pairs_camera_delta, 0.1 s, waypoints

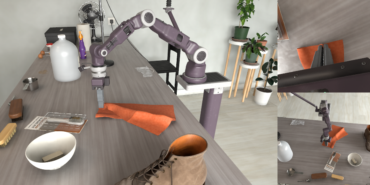R -176 57 991, 0 92 39, 1 -39 92, 3. Camera 510, 0 -90 -44

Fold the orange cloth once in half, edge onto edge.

position x=+0 y=+3 z=+1 rotation rx=+2.0 ry=-0.5 rz=-0.2 grip=+3
